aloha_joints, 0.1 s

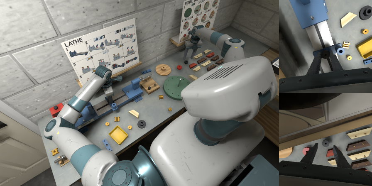R joints 75 61 -90 49 -87 76 -168, 616 -700 70, 0 1 -100, -42 -91 -1, 59. L joints 63 23 -69 99 65 -103 -32, 590 78 99, 1 1 -100, -98 18 -1, 33. Torso joints 806. Base. Camera 48 221 926, 47 -34 -82, -56 -83 1
[1.096, 0.394, -1.196, 1.735, 1.142, -1.806, -0.550, 0.25, 1.317, 1.064, -1.565, 0.853, -1.512, 1.326, -2.925, 0.46, 0.806, 0.000, 0.000, 0.000]

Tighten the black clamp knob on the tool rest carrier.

[1.137, 0.411, -1.257, 1.740, 1.179, -1.755, -0.991, 0.22, 1.317, 1.064, -1.565, 0.853, -1.512, 1.326, -2.925, 0.46, 0.806, 0.000, 0.000, 0.000]
